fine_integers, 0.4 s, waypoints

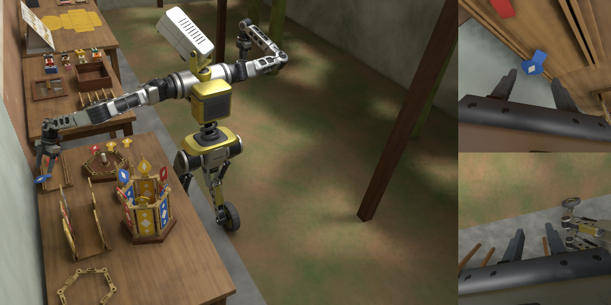R 345 -436 296, 0 0 -100, -100 9 0, 39. L 108 778 82, -23 41 -88, -84 -54 -3, 63. Base. Camera -1370 711 1233, 65 -42 -63, -50 -86 5
34470,-43623,29635,-21195,23177,24,3891,10839,77772,8160,-24804,13455,5998,6319,0,0,0

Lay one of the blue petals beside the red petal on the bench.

34464,-43633,29632,-21196,23178,21,3891,10827,77834,7862,-24768,13546,6005,6319,3,0,-2
